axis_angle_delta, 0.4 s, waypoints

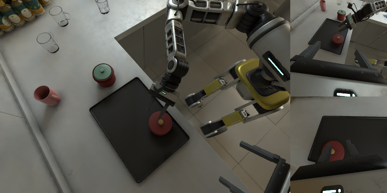R 544 -46 924, 60 43 -68, 58 -81 0, 48. L 422 201 1078, 39 -74 -55, -90 -42 -7, 110. Camera 634 76 1505, -13 -33 -94, -92 39 -1

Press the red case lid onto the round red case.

right position: -2.0 4.1 -2.2; rotation: -0.03 0.12 0.99 2.9
left position: 0.0 0.0 0.0
